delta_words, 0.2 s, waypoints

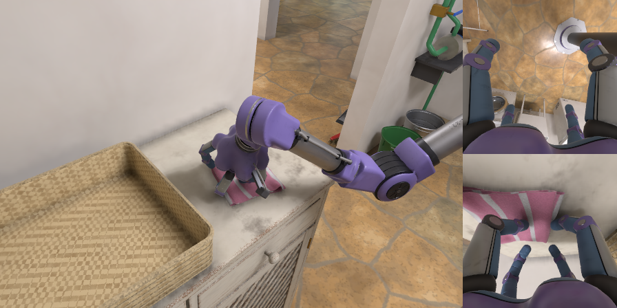R 16 598 646, -21 88 42, -91 -33 24, 67, tips 0 -44 178, 43 0 178, 0 43 178, -43 0 178. L 536 323 -2, 0 100 0, -22 0 98, 195, tips 0 110 179, 110 0 179, 0 -110 179, -110 0 179. Camera 1632, 3 64 77, 100 -4 0

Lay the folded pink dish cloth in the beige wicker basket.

R right 1 down 5 near 1 tipaway 0 close 6t500502501i497500500m500496501r503500500 L right 0
